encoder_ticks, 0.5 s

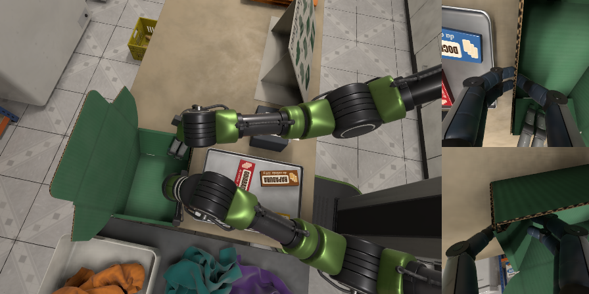R joints -21 42 53 -34 -85 -64, 751 -20 47, 37 21 -90, -9 98 19, 40, tips 0 -29 145, 12 31 146, -12 25 146. L joints -9 24 85 -2 -63 -164, 685 107 60, 8 -16 -98, 100 6 7, 0, tips 0 6 143, 12 -8 145, -12 -7 146. Torso joints 588. Base. Camera 590 201 727, 3 -34 -94, -97 -24 5
1809,2520,2649,1661,1086,1322,40,0,-29,145,12,31,146,-12,25,146,1943,2317,3015,2022,1326,183,0,0,6,143,12,-8,145,-12,-7,146,588,0,0,2048

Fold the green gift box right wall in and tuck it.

1812,2523,2641,1661,1091,1322,15,0,-15,142,12,21,145,-12,12,144,1943,2313,3002,2021,1335,183,0,0,-15,131,12,10,137,-12,11,136,588,0,0,2048
